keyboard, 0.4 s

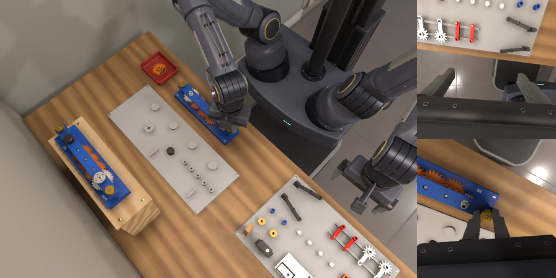R 21 921 446, 0 100 1, 95 0 -30, 21. L 324 821 214, 0 100 0, -70 0 71, 110. Base. Camera 990, -4 91 41, 100 4 0

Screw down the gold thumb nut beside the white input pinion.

R> f1 w1 e29 x4
